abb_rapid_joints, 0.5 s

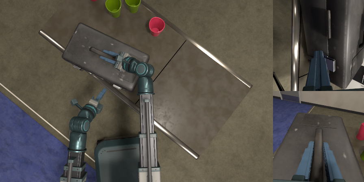R joints 4 110 140 59 -65 104, 814 -41 223, 48 75 -46, 84 -54 0, 22. L joints -12 21 41 19 -49 63, 646 -12 164, 59 -37 -71, 61 -37 70, 0. Torso joints 606. Camera 563 -171 1178, 6 0 -100, -11 -99 0
T_ROB_R: MoveAbsJ [4.3,109.6,140.2,59.4,-65.1,103.9], vmax, fine, tool0;
T_ROB_R: g_MoveTo 21.7;
T_ROB_L: MoveAbsJ [-11.8,20.5,40.5,18.6,-48.8,63.1], vmax, fine, tool0;
T_ROB_L: g_MoveTo 0.0;
Set_torso [606.1];

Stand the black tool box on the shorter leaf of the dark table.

T_ROB_R: MoveAbsJ [11.6,91.3,121.1,60.7,-69.5,100.9], vmax, fine, tool0;
T_ROB_R: g_MoveTo 0.5;
